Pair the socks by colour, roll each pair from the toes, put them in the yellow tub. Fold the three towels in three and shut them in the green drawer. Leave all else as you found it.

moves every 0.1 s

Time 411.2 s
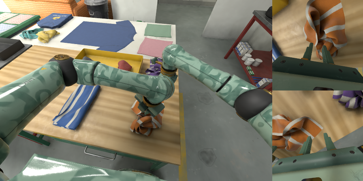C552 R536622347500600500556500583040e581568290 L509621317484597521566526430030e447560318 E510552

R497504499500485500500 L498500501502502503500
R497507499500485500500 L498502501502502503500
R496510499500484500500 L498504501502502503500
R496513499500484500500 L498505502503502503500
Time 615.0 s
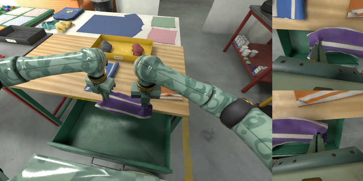C552 R509616319500600500600500496003e573576288 L464616330501600500593499462004e397556305 E510552

R483502485500499500500 L481502483500499501500
R485506486 L484506484500499501500
R487512486 L485512484
R487519485 L486519484
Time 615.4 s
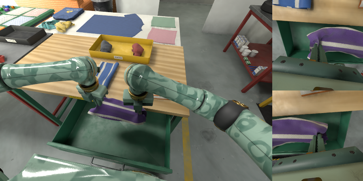C552 R502620313500600500600500497003e569578288 L457620322500600500593500463004e389556299 E510552

R488525485 L487524485
R491528488e491522485 L489528488
R493530491 L492529491
R497529494 L496528495
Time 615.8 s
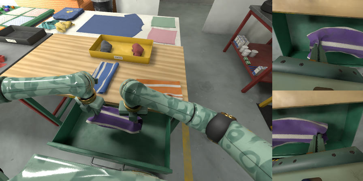C552 R498632309500600500600500497003e564586282 L453633318500600500593500463004e386561294 E510552

R500528498 L498527498
R501528500 L499527500
R501529500 L500529501
R501529501 L500528501
